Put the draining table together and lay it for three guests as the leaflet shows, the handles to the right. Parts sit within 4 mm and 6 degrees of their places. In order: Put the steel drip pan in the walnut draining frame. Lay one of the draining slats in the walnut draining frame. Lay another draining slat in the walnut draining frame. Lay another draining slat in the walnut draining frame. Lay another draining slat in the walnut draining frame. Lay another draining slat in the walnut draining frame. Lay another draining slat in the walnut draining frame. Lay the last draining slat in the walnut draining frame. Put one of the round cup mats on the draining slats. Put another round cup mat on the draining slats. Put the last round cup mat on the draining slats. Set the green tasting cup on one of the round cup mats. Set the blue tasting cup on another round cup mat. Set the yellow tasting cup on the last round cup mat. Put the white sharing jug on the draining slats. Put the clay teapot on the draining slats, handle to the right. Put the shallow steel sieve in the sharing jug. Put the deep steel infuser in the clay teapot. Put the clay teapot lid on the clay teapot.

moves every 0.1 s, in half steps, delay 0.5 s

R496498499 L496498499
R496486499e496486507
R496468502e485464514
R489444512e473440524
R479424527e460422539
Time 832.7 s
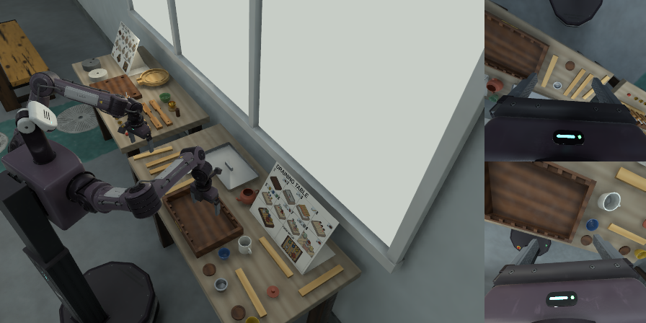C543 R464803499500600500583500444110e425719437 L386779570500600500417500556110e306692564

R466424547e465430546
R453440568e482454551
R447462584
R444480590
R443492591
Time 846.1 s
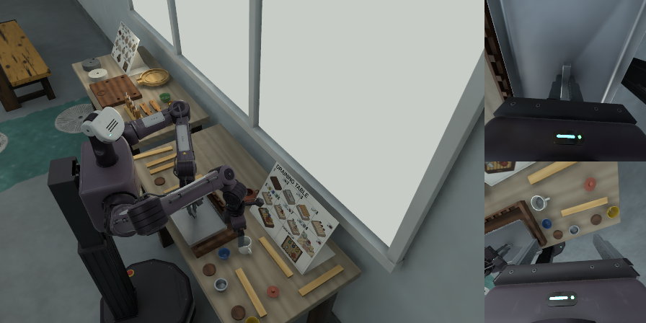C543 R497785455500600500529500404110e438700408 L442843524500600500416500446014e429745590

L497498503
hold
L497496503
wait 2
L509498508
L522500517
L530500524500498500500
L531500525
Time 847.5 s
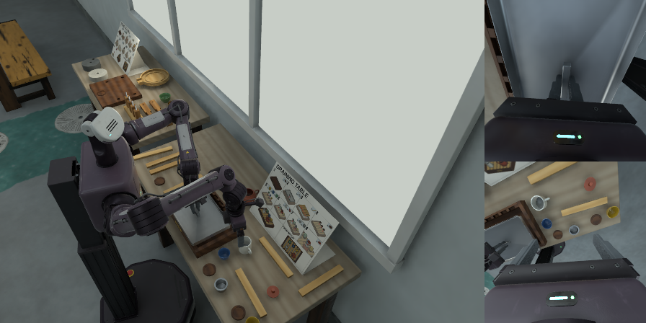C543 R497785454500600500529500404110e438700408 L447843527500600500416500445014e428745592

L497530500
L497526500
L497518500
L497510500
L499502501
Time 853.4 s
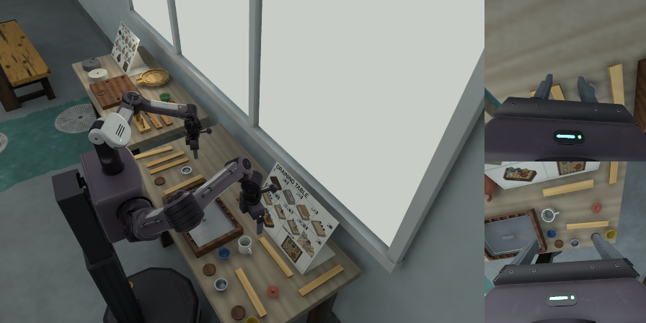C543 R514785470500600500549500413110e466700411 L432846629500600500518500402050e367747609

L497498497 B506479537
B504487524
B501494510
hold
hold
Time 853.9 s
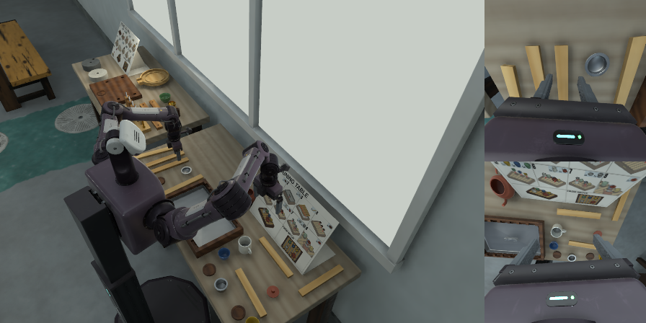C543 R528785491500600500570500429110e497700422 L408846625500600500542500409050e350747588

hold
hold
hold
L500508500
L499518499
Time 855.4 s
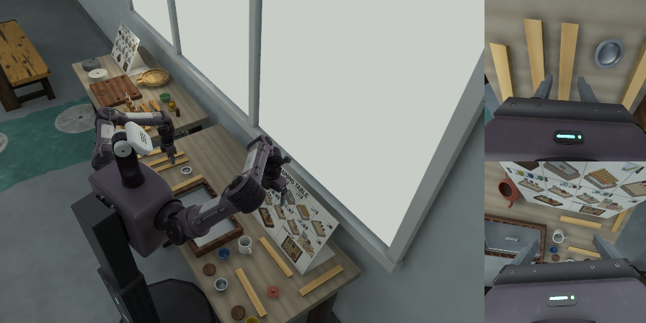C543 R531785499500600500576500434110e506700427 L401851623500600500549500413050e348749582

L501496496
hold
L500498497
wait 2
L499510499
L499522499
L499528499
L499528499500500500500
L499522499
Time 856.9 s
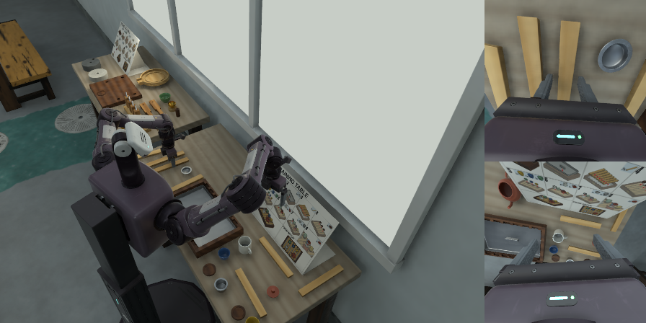C543 R531785499500600500576500434110e506700427 L401857622500600500550500413050e349752582

L500498497500500500460
L500498497500500500460
L499498499500500500460
L499498499500500500469
hold
hold
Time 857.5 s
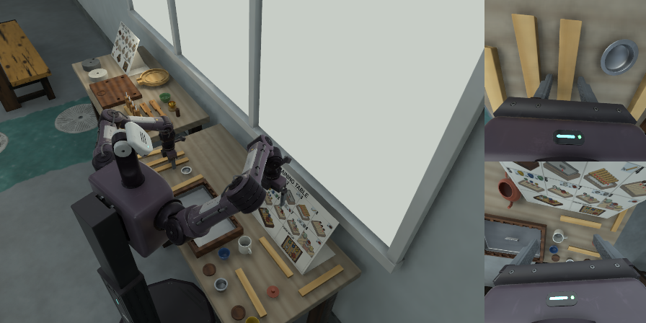C543 R531785498500600500576500434110e506700427 L401860622500600500549500413050e350753582

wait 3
L501478496
L505456488
L515436468503498503500
L528428444504498504500
L541438424506498505500
L548458409506498505500e523480504
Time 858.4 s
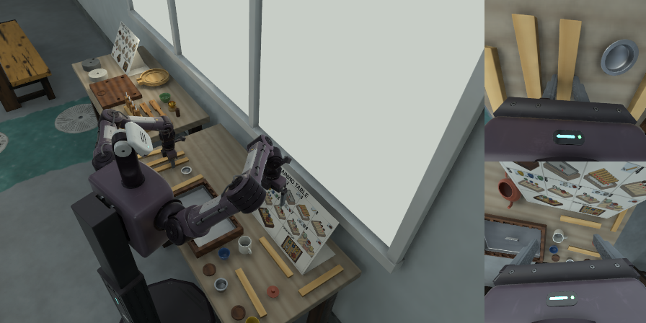C543 R531785498500600500576500434110e506700427 L401860622500600500550500413029e350753582

L551476403506498505500
L552486402507498507500
L552492399507498507500
L553496398506498505500e586482509
L554500400506498505500e597474506
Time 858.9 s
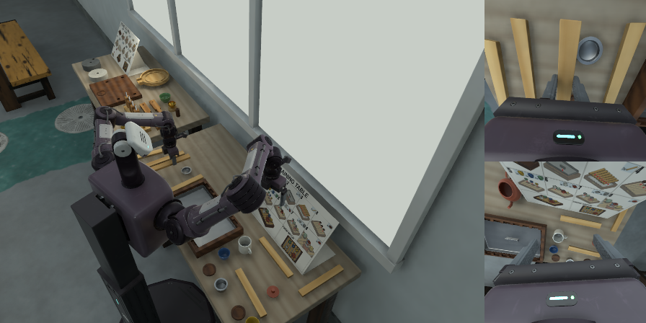C543 R531785498500600500576500434110e506700427 L407845612498600503551504414029e346748581

L552500402506498505500e610468496
L544502411506498505500e606476489
L537504426504498504500e592482483
L527506446503498503500e573484481
L516504466e551494484
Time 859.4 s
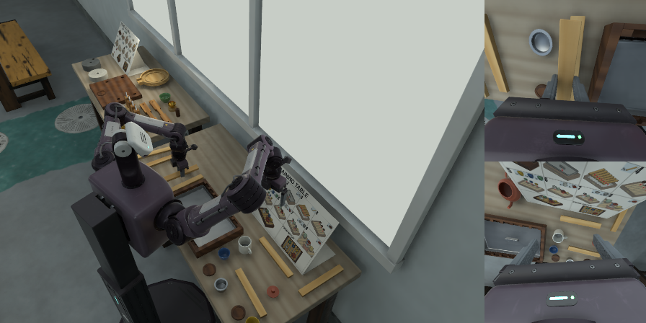C543 R531785498500600500576500434110e506700427 L422841585492599510552513415029e360743584

L509504481501500501500e528500493
L502506489
hold
hold
hold
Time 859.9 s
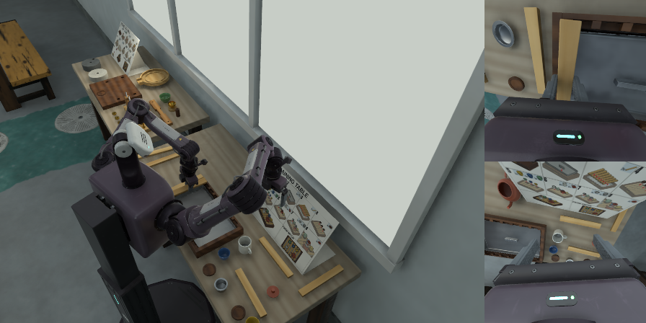C543 R531785498500600500576500434110e506700427 L433842564487598515552519417029e386737581

hold
hold
hold
L496500502
hold
hold
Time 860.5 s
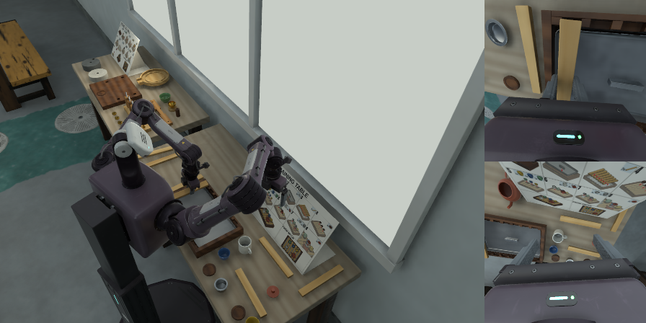C543 R531785498500600500576500434110e506700427 L435844560486598516552521417029e390737580

hold
L497500500
L499504501
L500508503
L500510503
L499510501
L499510499
L500506500
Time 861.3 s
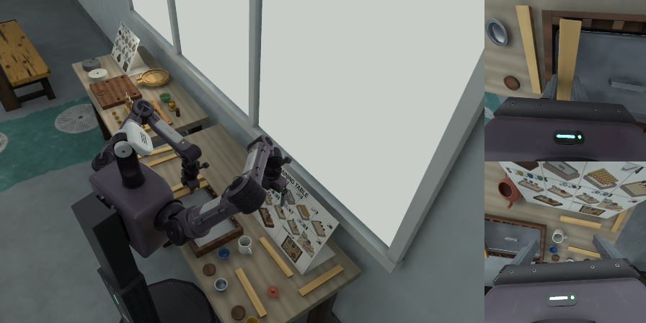C543 R531785498500600500576500434110e506700427 L435844561486598516552521417029e390737580

L503502503
L504502501501500499500
L501504499501500496500
L500504497501500496500
L501502496500500497500
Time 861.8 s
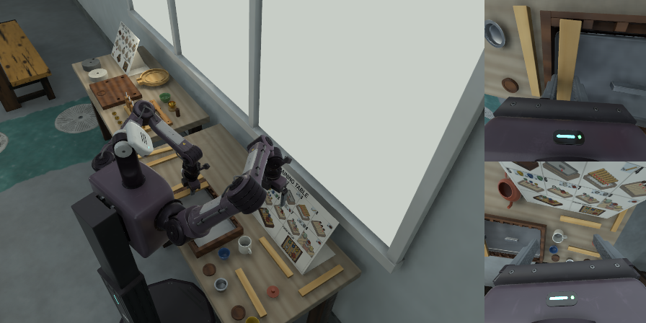C543 R531785498500600500576500434110e506700427 L436847561486598516552521417029e391739580

L500502494493500493500
L498504496485500490500
L497506497481500488500
L497508497481500488500
L497508497485500490500
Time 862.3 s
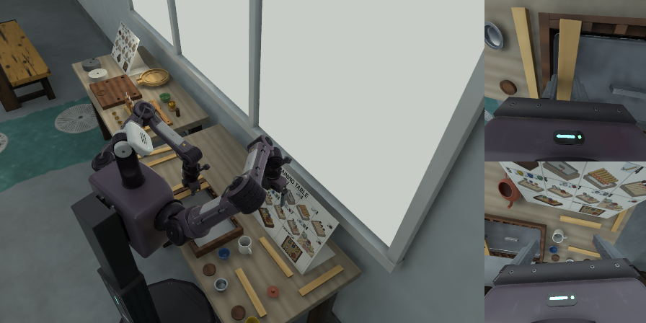C543 R531785498500600500576500434110e506700427 L436848562488598517553521418029e391740580

L496504499493500493500
L497502500496500496500
hold
hold
hold
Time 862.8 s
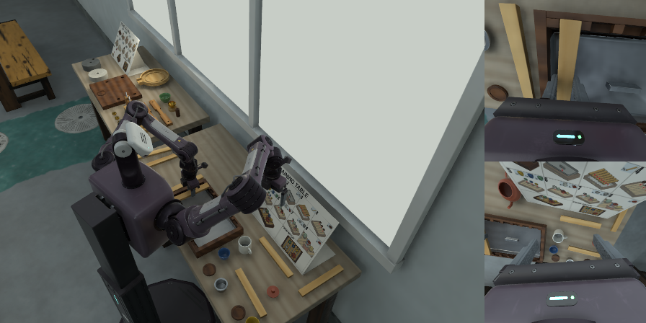C543 R531785498500600500576500434110e506700427 L436849561496600506554507416029e381742583

L499502499500500500514
L499502499500500500508
hold
hold
L497498500
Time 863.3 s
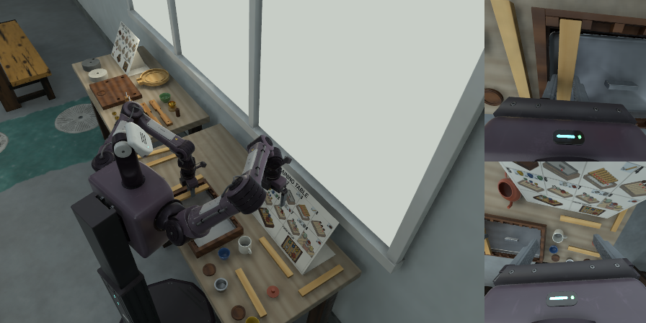C543 R531785498500600500576500434110e506700427 L436850561500600500554500416029e376743584

hold
hold
hold
hold
L500480500
L497464503
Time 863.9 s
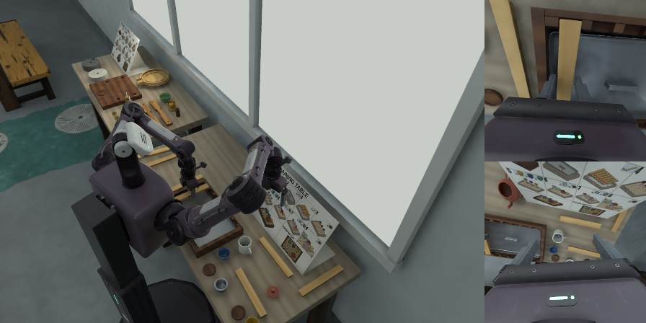C543 R531785498500600500576500434110e506700427 L436851561500600500554500416037e377743584

L490466515
L478478531
L461488562e449488500
L446496591500500500513e438492498
L440498604500502500500e428510497
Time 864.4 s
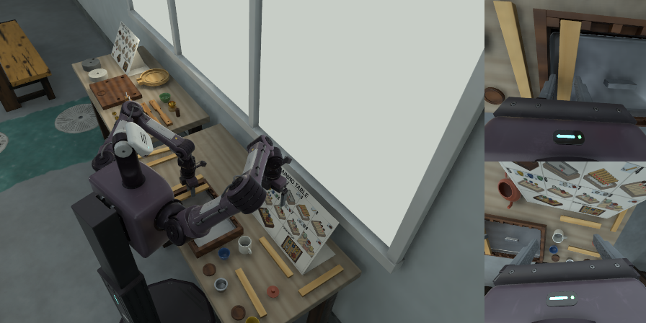C543 R531785498500600500576500434110e506700427 L436849561500600500554500416037e376742584

L437500607e432522496
L437500604
L437498604501502501500
L440500604e467516495
L440502604501502501500
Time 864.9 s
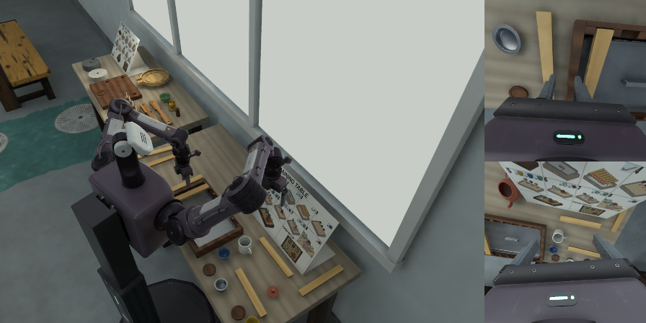C543 R531785498500600500576500434110e506700427 L427844578500600500554499416037e364739583

L438506606
L440508604501502499500
L445514595e512516505
L452516581501502501500e522522509
L467518559
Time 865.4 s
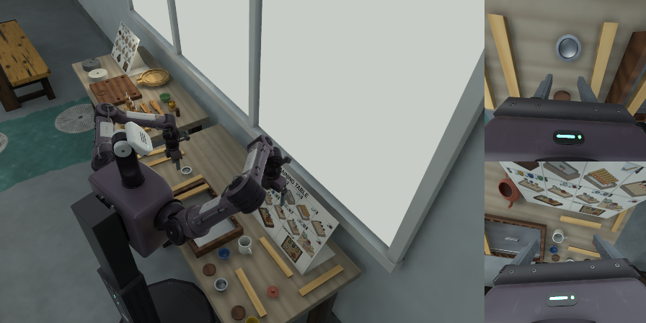C543 R531785498500600500576500434110e506700427 L410844607500600499552499415050e348743581

L479520535
L491516516
L496510504e507518504
hold
hold
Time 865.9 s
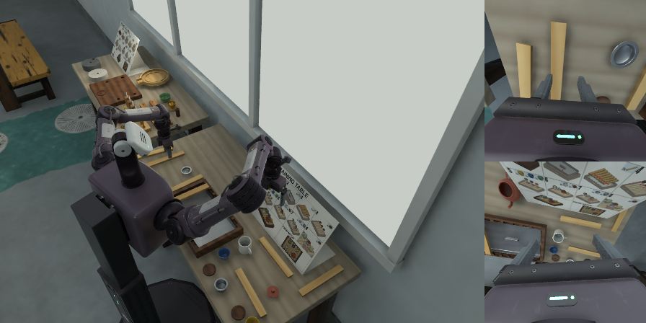C543 R531785499500600500576500434110e506700427 L395848633500600499551499414050e349747582

hold
hold
hold
hold
L501498496
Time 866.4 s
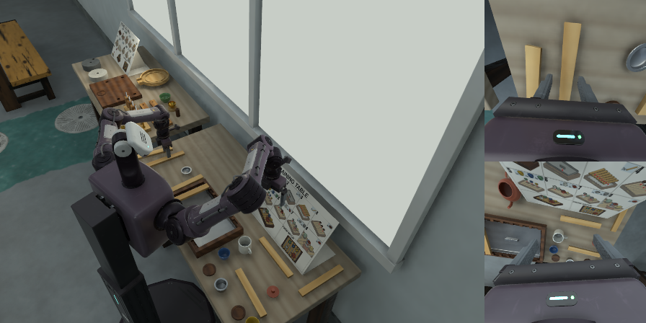C543 R531785498500600500576500434110e506700427 L392852637500600500551500414050e351751583

hold
L501498496
hold
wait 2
L500508497
L501520496
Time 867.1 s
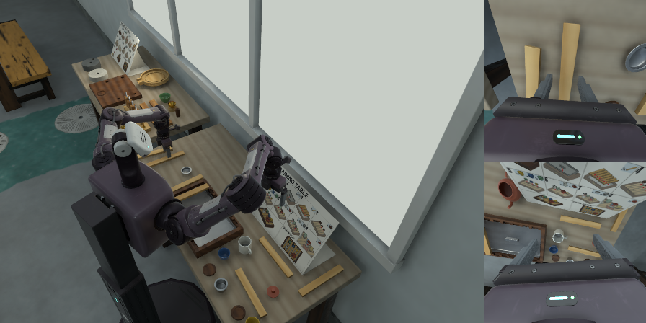C543 R531785499500600500576500434110e506700427 L393852637500600500551500414050e351751583

L501528496
L500528497
L500522497
L500514497501500499500
L500506497
hold
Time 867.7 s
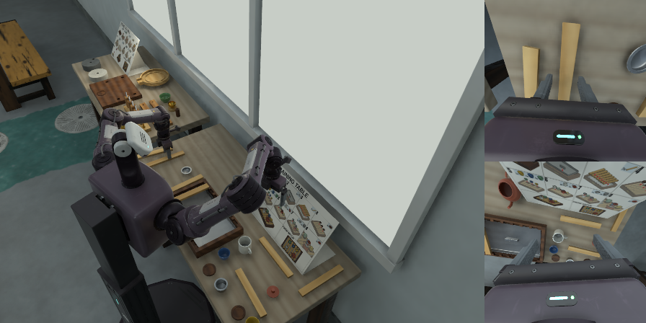C543 R531785498500600500576500434110e506700427 L393854636500600500551500414050e352752583

L500498497
L500498497500500500460
L500498497500500500460
L500498497500500500460
hold
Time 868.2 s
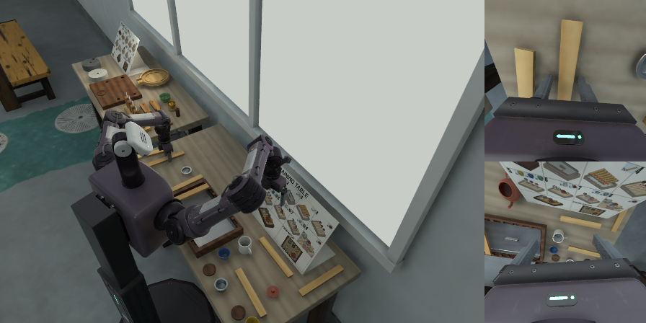C543 R531785499500600500576500434110e506700427 L393860636500600500551500414050e353755583

L500498497500500500460
L500498497500500500470
hold
hold
hold
hold
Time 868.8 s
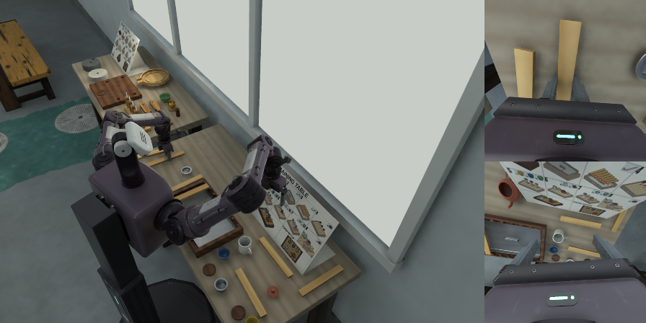C543 R531785499500600500576500434110e506700427 L393860636500600500551500414029e353755583

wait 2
L501478493
L505456486501500501500
L518438465
L530434439503500503500
L545444419504498504500
L553460408504498504500
L555474402504500504500e511486502
L554482400504500504500
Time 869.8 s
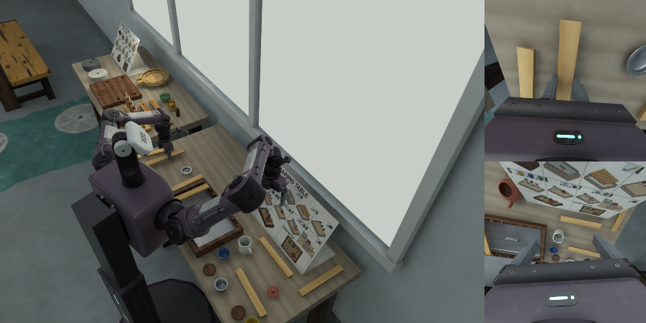C543 R531785499500600500576500434110e506700427 L394854634500600501551501414029e351753583

L554488400504498504500
L555492399504498504500
L555496399504498504500e564486512
L556498400504498504500e581478511
L556498400504498504500e594470506
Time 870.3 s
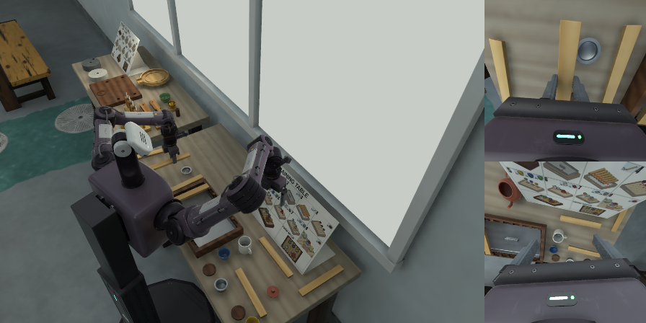C543 R531785498500600500576500434110e506700427 L408842611497600505551506414029e346747581

L555500399504500504500e606470498
L554500400506500505500e614472489
L552500402504498504500e612482482
L547504411504498504500e605488475
L538506427e592486469
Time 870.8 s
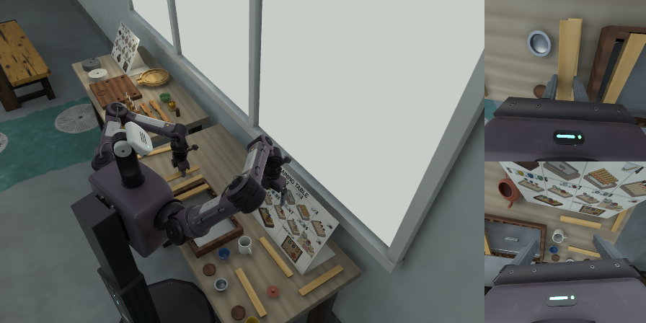C543 R531785498500600500576500434110e506700427 L424841584493599511553513416029e359744584

L528504447501500501500e566490473
L518504465501498501500e542498483
L507504480
L504504490
hold
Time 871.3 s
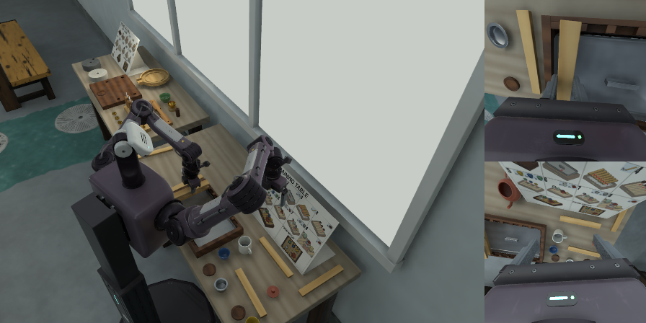C543 R531785498500600500576500434110e506700427 L438842558488598516552520417029e389738580

hold
hold
hold
hold
L494500500
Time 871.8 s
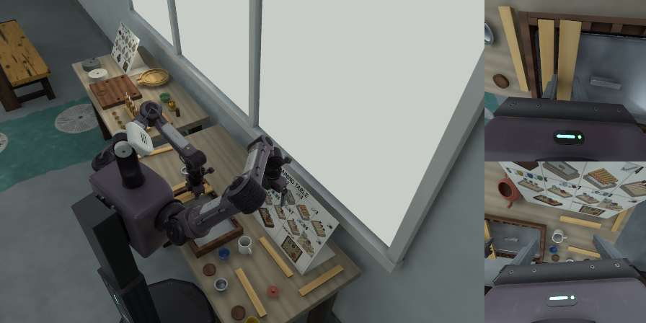C543 R531785498500600500576500434110e506700427 L442843551487598516553521418029e400737576

L493500502
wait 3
L497502500
L497506500
L497508500
L497510500
L497510500
